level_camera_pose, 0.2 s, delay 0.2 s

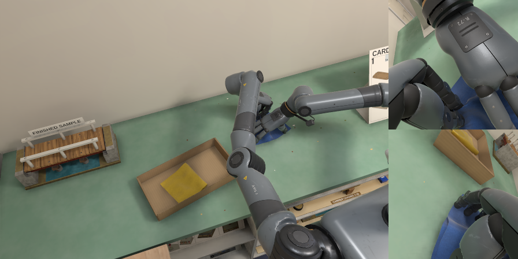R 235 1016 780, -5 99 11, -96 -2 -28, 96, tips 17 -22 117, 30 115 118, 6 116 120, -19 116 116. L 210 975 855, 1 100 -3, -96 0 -28, 0, tips 16 -35 125, 24 -50 125, 6 -52 126, -13 -48 121. Camera 1027, -5 77 63, 100 7 0
R559754445495599511404498472096t500500500i500500500m500500500r500500500 L553744464501600497404500472000t500500500i500500500m500500500r500500500

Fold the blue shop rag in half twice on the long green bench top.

R559752445495599511404498472096 Lt503479493i499511496m500508496
